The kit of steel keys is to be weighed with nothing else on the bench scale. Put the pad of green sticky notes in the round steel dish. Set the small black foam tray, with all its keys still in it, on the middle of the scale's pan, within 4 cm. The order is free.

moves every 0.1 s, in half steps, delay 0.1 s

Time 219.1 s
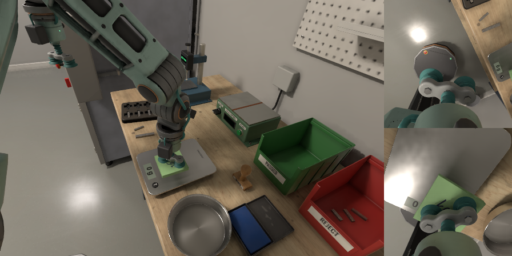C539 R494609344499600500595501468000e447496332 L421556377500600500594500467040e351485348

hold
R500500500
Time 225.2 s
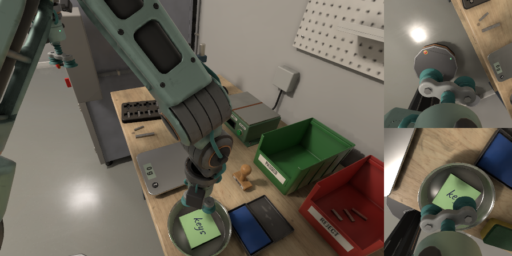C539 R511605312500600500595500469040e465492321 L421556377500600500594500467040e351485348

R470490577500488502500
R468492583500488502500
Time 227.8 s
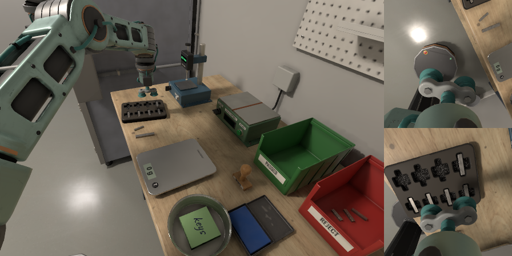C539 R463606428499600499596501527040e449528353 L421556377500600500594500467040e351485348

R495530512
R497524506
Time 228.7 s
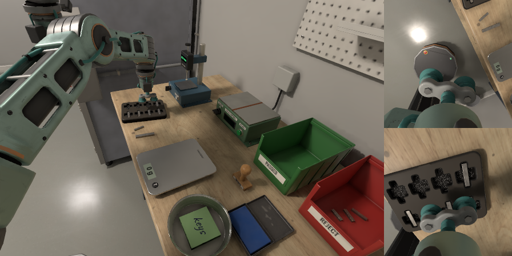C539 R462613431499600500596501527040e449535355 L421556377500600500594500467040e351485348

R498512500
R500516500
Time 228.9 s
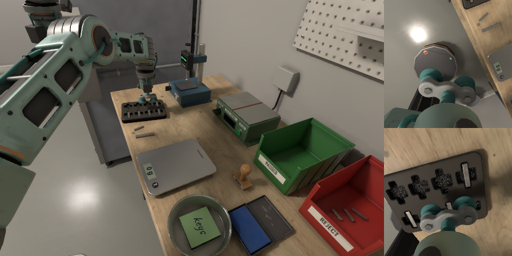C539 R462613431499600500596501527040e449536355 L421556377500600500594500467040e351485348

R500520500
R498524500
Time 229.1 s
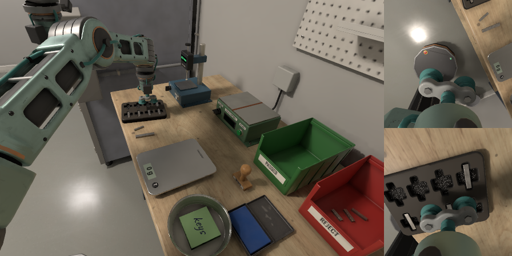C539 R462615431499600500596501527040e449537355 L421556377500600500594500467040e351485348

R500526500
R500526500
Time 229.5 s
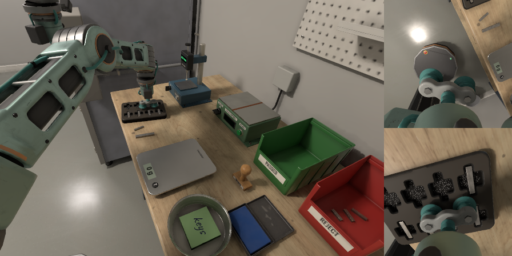C539 R462621431499600500596501527040e449540356 L421556377500600500594500467040e351485348

R498514500
R500508500
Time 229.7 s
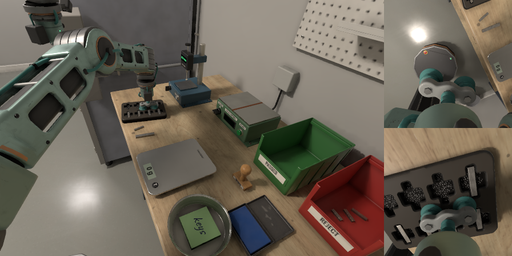C539 R462623431499600500596501527040e449541357 L421556377500600500594500467040e351485348

R500504500
hold
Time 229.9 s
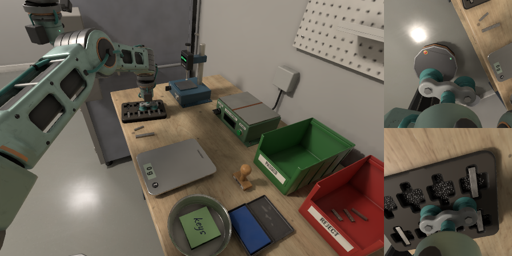C539 R462624431499600500596501527040e449542357 L421556377500600500594500467040e351485348

hold
hold
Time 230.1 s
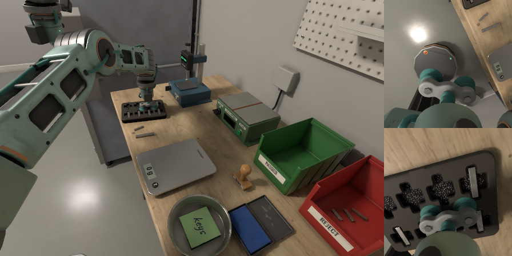C539 R462624431499600500596501527000e449542357 L421556377500600500594500467040e351485348

hold
hold
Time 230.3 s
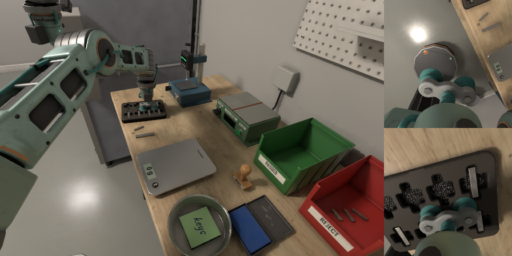C539 R462624431499600500596501527000e449542357 L421556377500600500594500467040e351485348

hold
R500498500
R502496500
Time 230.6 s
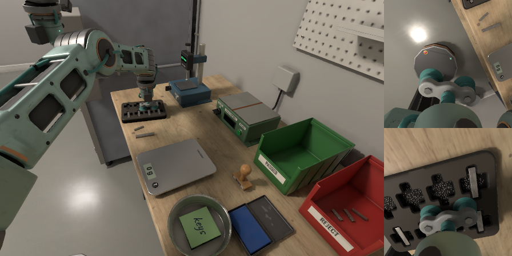C539 R462624431499600500596501527000e449542357 L421556377500600500594500467040e351485348

R502492500
R502488500
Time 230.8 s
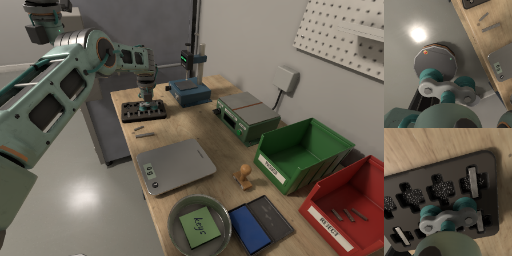C539 R462624431499600500596501527000e449542357 L421556377500600500594500467040e351485348

R500484500
R500482500
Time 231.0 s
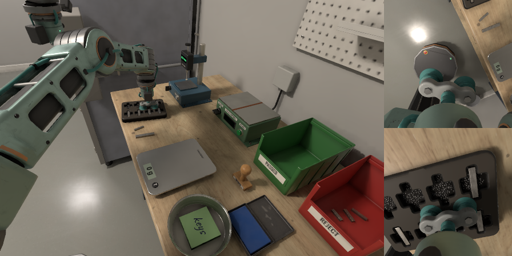C539 R462623431499600500596501527000e449541357 L421556377500600500594500467040e351485348

R500482500
R500484500
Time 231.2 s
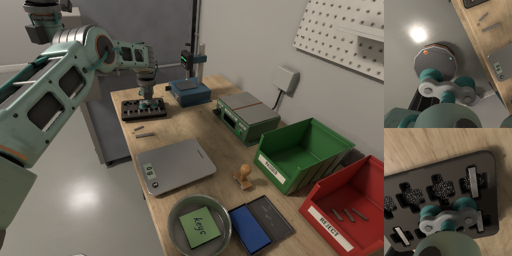C539 R462621431499600500596500527000e449540356 L421556377500600500594500467040e351485348

R500486500
R500488500
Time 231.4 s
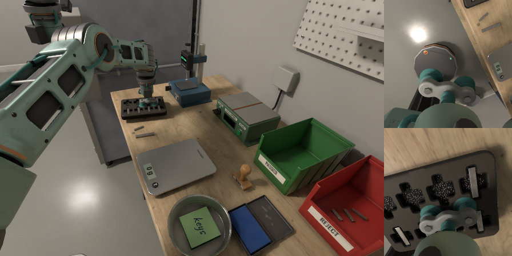C539 R462619431499600500596501527000e449539356 L421556377500600500594500467040e351485348

R500490500
R500492500
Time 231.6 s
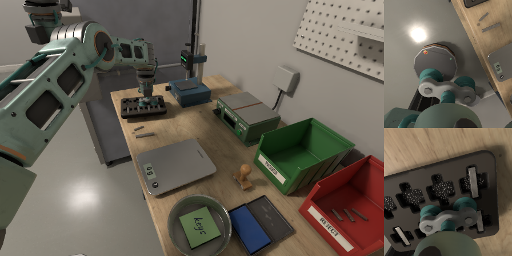C539 R462618431499600500596501527000e449538356 L421556377500600500594500467040e351485348

hold
hold
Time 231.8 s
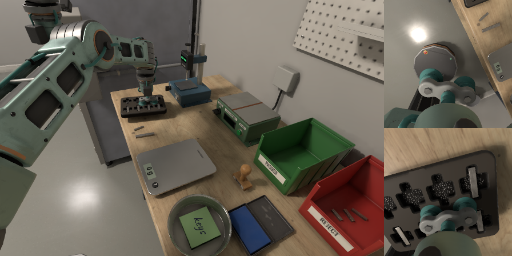C539 R462617431499600500596501527000e449538356 L421556377500600500594500467040e351485348

hold
R502496498
R502492496
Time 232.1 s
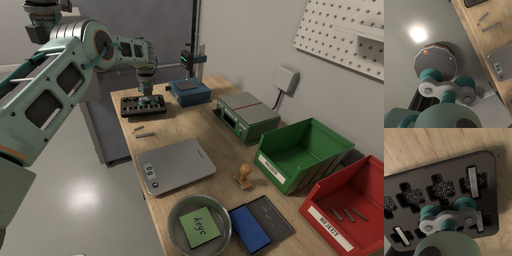C539 R462617431499600500596501527000e449538356 L421556377500600500594500467040e351485348

R505488490
R508486485
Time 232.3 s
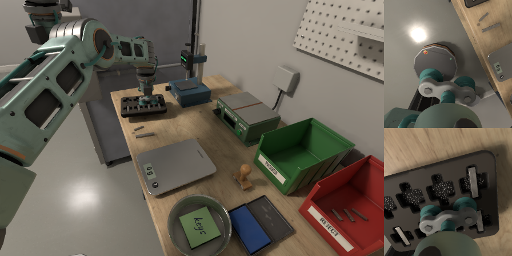C539 R462616431499600500596501527000e449537356 L421556377500600500594500467040e351485348

R514482477498498500500
R517482472
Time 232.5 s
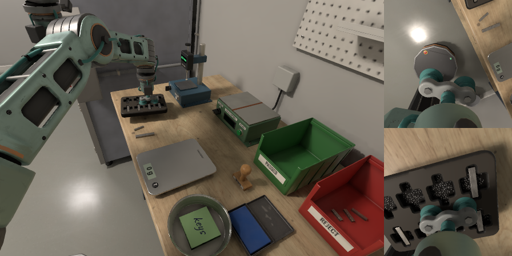C539 R463615429499600500596500527000e449535355 L421556377500600500594500467040e351485348

R522482466500496500500
R524484460
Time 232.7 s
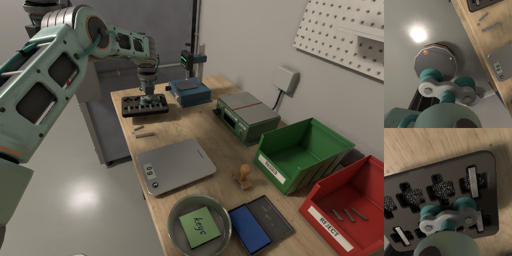C539 R465613426500600500596500527000e448531354 L421556377500600500594500467040e351485348

R529486455500496500500
R533488451498494500500
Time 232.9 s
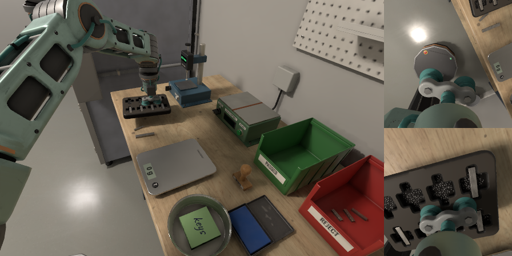C539 R468611422500600500596500528000e448526352 L421556377500600500594500467040e351485348

R534490445498494502500
R536492439500494502500
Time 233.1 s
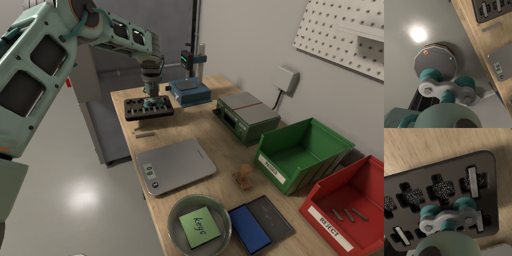C539 R471610417500600500595500530000e447522350 L421556377500600500594500467040e351485348

R537494435500494500500
R539494434498494500500
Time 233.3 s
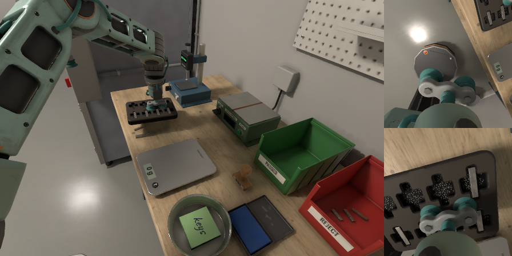C539 R475610411499600500595501532000e447518348 L421556377500600500594500467040e351485348

R539498434498494500500
R541502430498494500500e493482489
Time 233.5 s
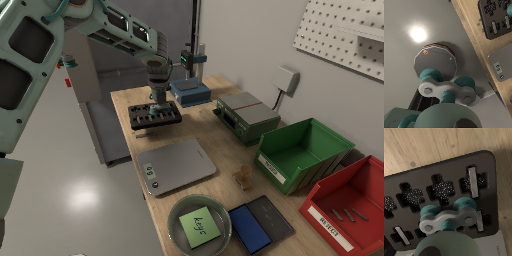C539 R479609404499600500594501534000e446514346 L421556377500600500594500467040e351485348

R541502428500494500500
R539500428500494500500
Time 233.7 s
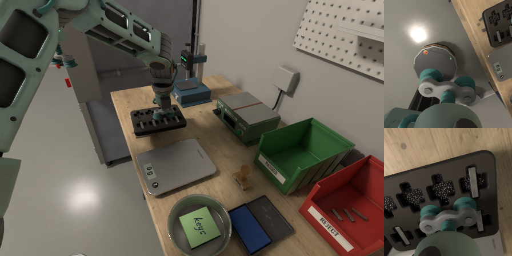C539 R483609396500600500593500536000e446512345 L421556377500600500594500467040e351485348

R539500432498494500500
R539500434498494500500
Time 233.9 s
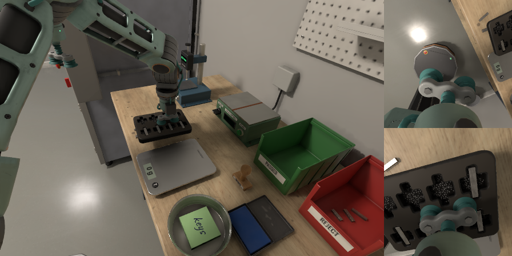C539 R488610388500600500593500538000e445510344 L421556377500600500594500467040e351485348

R539500436498494500500
R538500438498494500500
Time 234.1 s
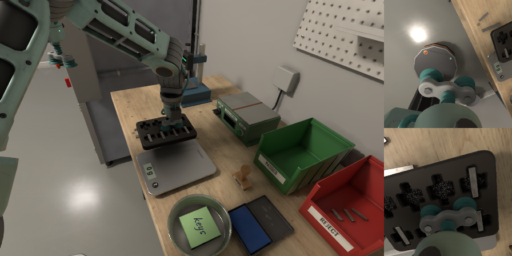C539 R492610382500600500592500540000e446509343 L421556377500600500594500467040e351485348

R536498441
R532498445500496500500
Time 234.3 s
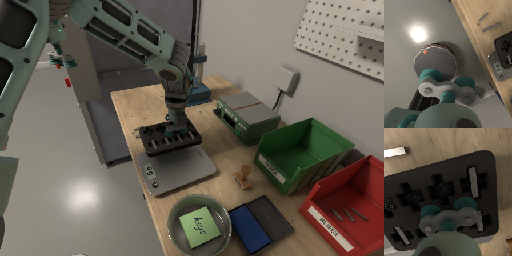C539 R496610375500600499591500541000e448508342 L421556377500600500594500467040e351485348

R529500451500496500500
R526504456500496500500
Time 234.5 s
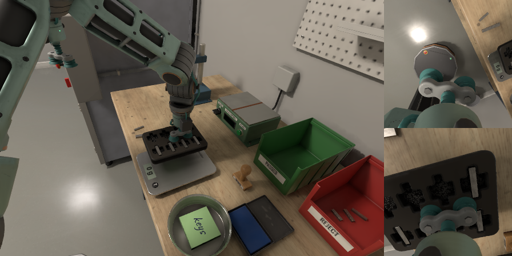C539 R500610369500600500591500542000e449506340 L421556377500600500594500467040e351485348

R522512464
R517520474
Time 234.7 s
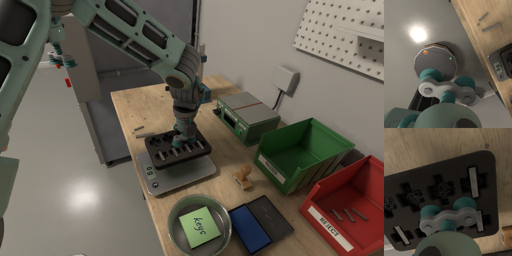C539 R503610364500600500590500543000e451506340 L421556377500600500594500467040e351485348

R510522483
R505520490
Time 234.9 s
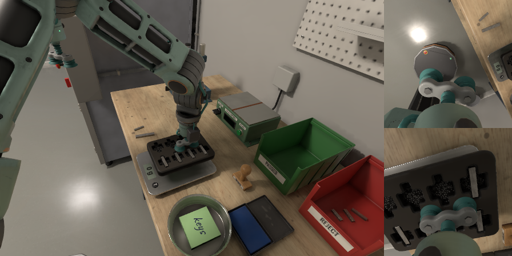C539 R504612361500600500590500544000e453507340 L421556377500600500594500467040e351485348

R502514496
R500510498
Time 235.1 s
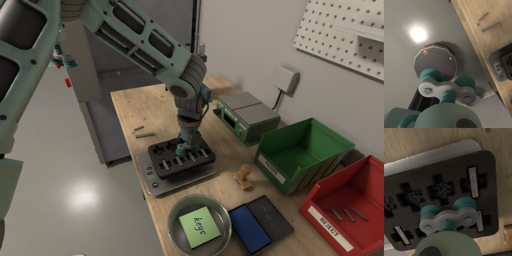C539 R505614360500600500590500544000e454508341 L421556377500600500594500467040e351485348

hold
R500500500
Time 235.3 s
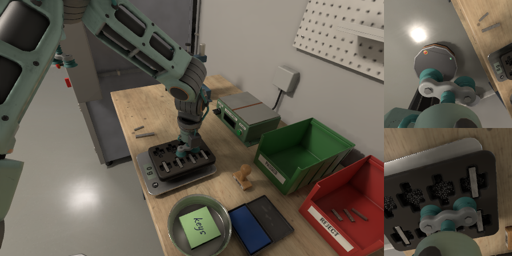C539 R505616360500600500590500544000e454509341 L421556377500600500594500467040e351485348

hold
hold
R500500500
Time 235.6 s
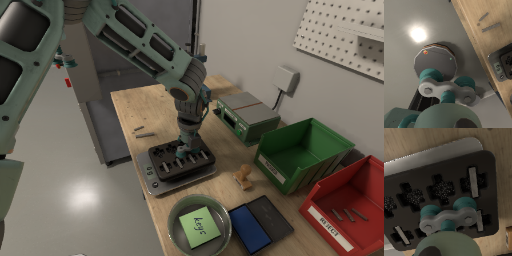C539 R505616360500600500590500544000e454509341 L421556377500600500594500467040e351485348

R500504500
R500508502
R500510502
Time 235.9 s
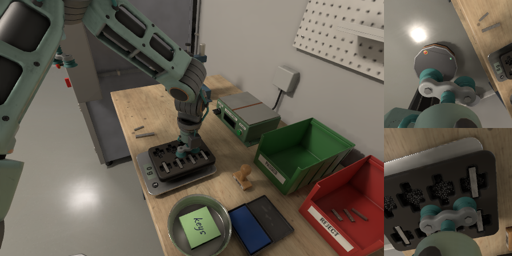C539 R505616360500600500590500544000e454509341 L421556377500600500594500467040e351485348

R498510502
R498510500
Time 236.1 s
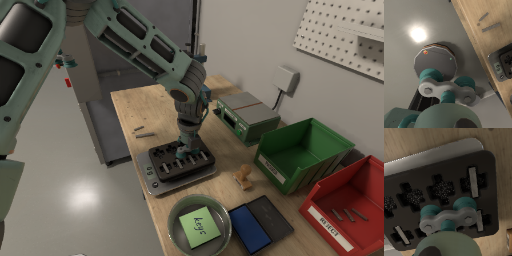C539 R505617360500600500590500544000e455510342 L421556377500600500594500467040e351485348

R500508500
R500506500
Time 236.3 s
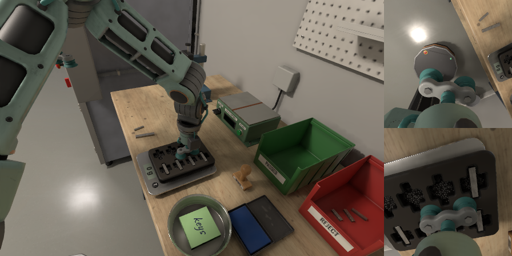C539 R505618360500600500590500544000e455511342 L421556377500600500594500467040e351485348

hold
hold
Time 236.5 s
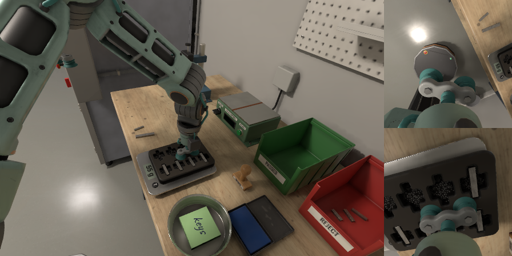C539 R505619360500600500590501544000e455511342 L421556377500600500594500467040e351485348

R500502500500500500530
hold
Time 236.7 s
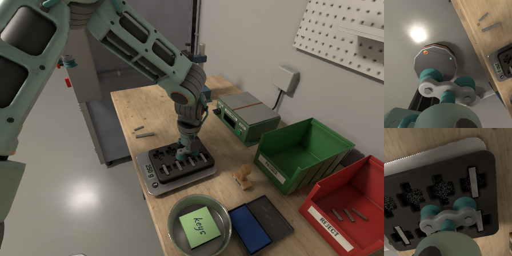C539 R505619360499600500590501544000e455511343 L421556377500600500594500467040e351485348

hold
hold
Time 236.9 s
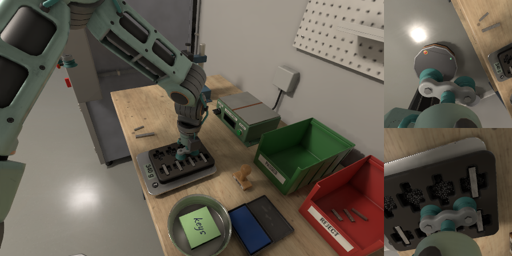C539 R505619360499600500590501544040e455511342 L421556377500600500594500467040e351485348

hold
hold
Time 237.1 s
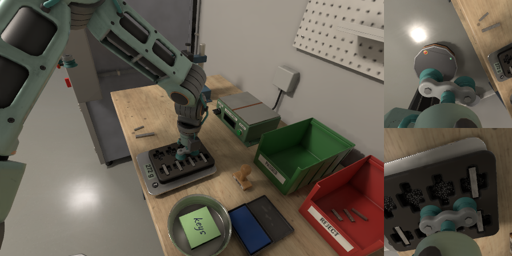C539 R505619360499600500590501544040e455511343 L421556377500600500594500467040e351485348

hold
hold
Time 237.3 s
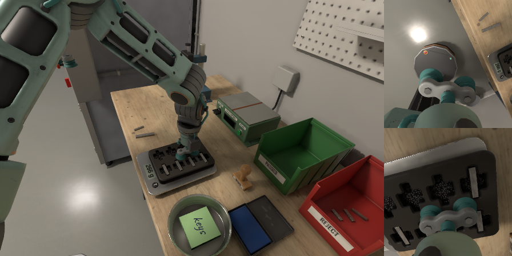C539 R505619360499600500590501544040e455511343 L421556377500600500594500467040e351485348

hold
hold
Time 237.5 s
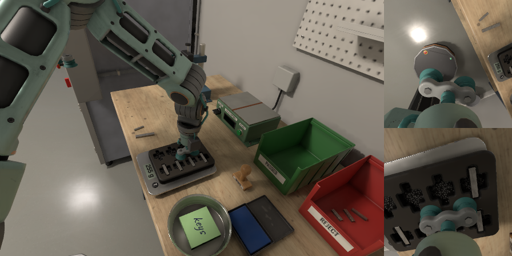C539 R505619360499600500590501544040e455511343 L421556377500600500594500467040e351485348

R500500500
R500492500
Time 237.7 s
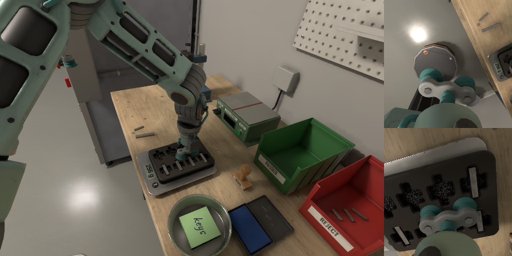C539 R505619360499600500590501544040e455511343 L421556377500600500594500467040e351485348

R500482500
R500468500
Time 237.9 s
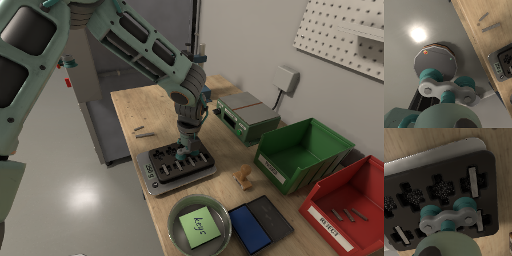C539 R505619360499600500590501544040e455511342 L421556377500600500594500467040e351485348

R500454500
R502438498
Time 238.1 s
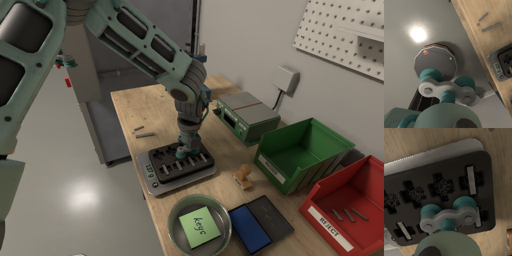C539 R505615360499600500590501544040e454509341 L421556377500600500594500467040e351485348

R505428494
R511420495
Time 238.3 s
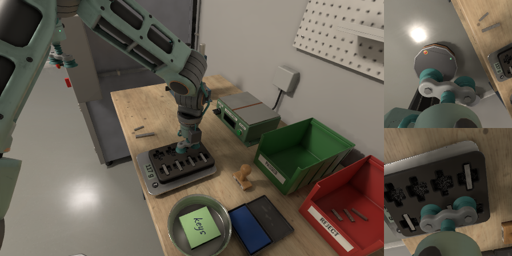C539 R505609360500600500590500544040e453505339 L421556377500600500594500467040e351485348

R515422495
R519424496
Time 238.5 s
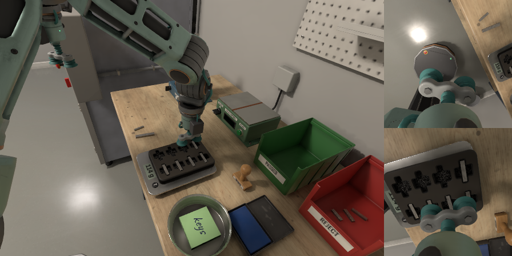C539 R506601360500600500590500544040e451500335 L421556377500600500594500467040e351485348

R519430496
R519438496
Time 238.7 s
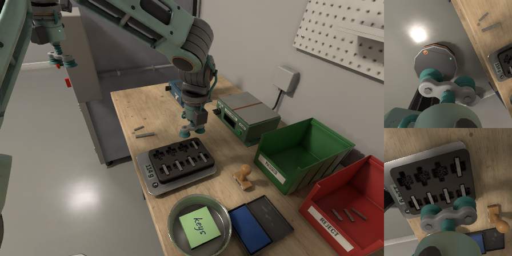C539 R508593359500600500590500544040e451496331 L421556377500600500594500467040e351485348

R515450493
R511464495
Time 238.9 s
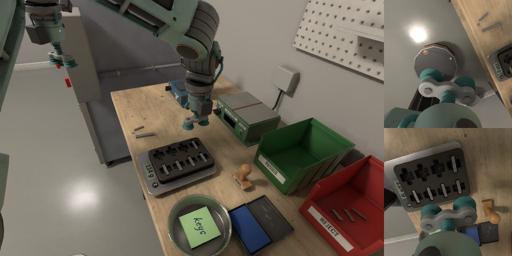C539 R510586359500600500590501544040e451494328 L421556377500600500594500467040e351485348

R508478497
R504490498
